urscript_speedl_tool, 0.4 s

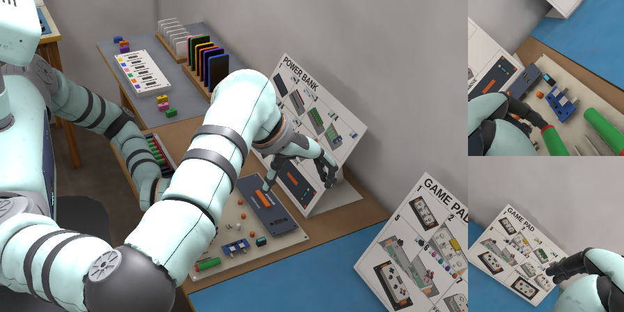R 112 575 639, 0 100 0, 97 0 24, 81, tips 13 -10 103, 18 89 104, 3 89 105. L -60 1011 912, 0 100 0, -90 0 -44, 40, tips 13 -3 105, 13 -75 106, 5 -36 56. Base. Camera 1064, 1 63 77, 100 -2 0

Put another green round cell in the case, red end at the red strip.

speedl(in_tool([0.003, -0.001, -0.001, 0.00, 0.00, 0.00]), a=5) # right
rq_move(0) # right
set_thumb([0.000, 0.000, 0.000]) # right
set_index([0.000, 0.000, 0.000]) # right
set_middle([0.000, 0.000, 0.000]) # right
speedl(in_tool([-0.249, -0.009, -0.029, 0.00, 0.00, 0.00]), a=5) # left
rq_move(173) # left
set_thumb([0.000, 0.000, 0.000]) # left
set_index([0.000, 0.000, 0.000]) # left
set_middle([0.000, -0.003, -0.004]) # left
set_base([0.000, 0.000, 0.000])
